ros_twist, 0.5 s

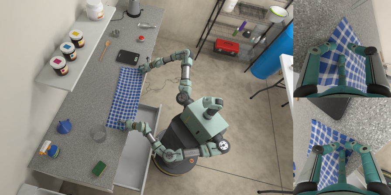R 91 -768 930, 46 -49 -74, -51 54 -67, 16, tips 0 -16 147, 14 8 146, -14 8 147. L 528 -357 933, 47 -66 -59, 34 -48 81, 33, tips 0 25 147, 22 -12 146, -21 -12 146. Camera 765 154 2348, -34 -38 -86, -84 53 10

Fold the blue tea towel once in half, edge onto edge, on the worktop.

right_twist: {linear: {x: 0.000, y: 0.000, z: 0.000}, angular: {x: 0.00, y: 0.00, z: 0.00}}
right_gripper: {position: 0.017}
right_thumb: {thumb_x: 0.000, thumb_y: 0.000, thumb_z: 0.000}
right_index: {index_x: 0.000, index_y: 0.000, index_z: 0.000}
right_middle: {middle_x: 0.000, middle_y: 0.000, middle_z: 0.000}
left_twist: {linear: {x: -0.028, y: 0.023, z: 0.002}, angular: {x: 0.00, y: 0.00, z: 0.00}}
left_gripper: {position: 0.037}
left_thumb: {thumb_x: 0.000, thumb_y: 0.000, thumb_z: 0.000}
left_index: {index_x: -0.002, index_y: -0.001, index_z: 0.001}
left_middle: {middle_x: 0.000, middle_y: 0.000, middle_z: 0.000}
